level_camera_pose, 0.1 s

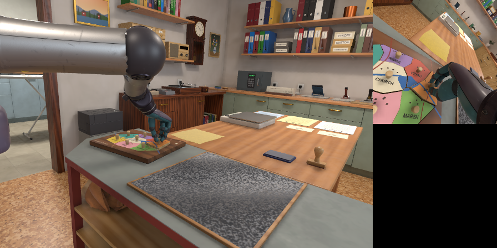R -99 279 885, 4 100 0, 68 -3 73, 6, tips 15 35 124, 24 58 125, 6 56 125, -10 42 58, -22 40 53. Camera 330, 1 24 97, 100 -5 0
R475570471504600500568497573006t500500500i500500500m500500500r500500500l500500500

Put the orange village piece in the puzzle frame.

R475570471504600500568497573000t502504499i500497499m500498499
